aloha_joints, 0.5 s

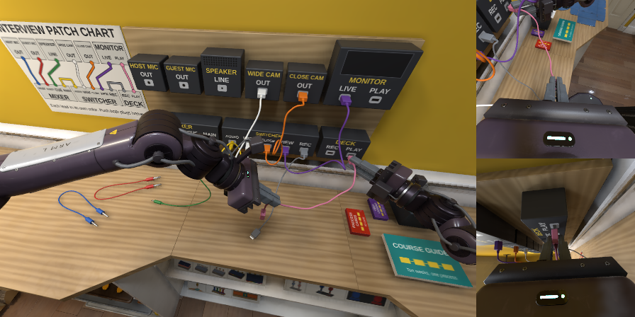R joints 69 91 -111 102 38 27 -9, 538 -355 235, 81 59 0, 0 0 -100, 11. L joints 86 36 -84 115 -48 9 81, 406 -98 259, -2 -74 -67, -100 3 1, 2. Torso joints 742. Base. Head -2 44. Camera 137 -6 657, 72 -3 -70, -4 -100 0
[1.503, 0.632, -1.459, 2.014, -0.840, 0.150, 1.410, 0.02, 1.198, 1.581, -1.929, 1.784, 0.655, 0.475, -0.155, 0.10, 0.742, 0.000, 0.000, 0.000, -0.042, 0.768]

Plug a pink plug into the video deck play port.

[1.503, 0.630, -1.459, 2.011, -0.840, 0.151, 1.409, 0.00, 1.198, 1.566, -1.925, 1.763, 0.658, 0.476, -0.145, 0.00, 0.742, 0.000, 0.000, 0.000, -0.042, 0.768]
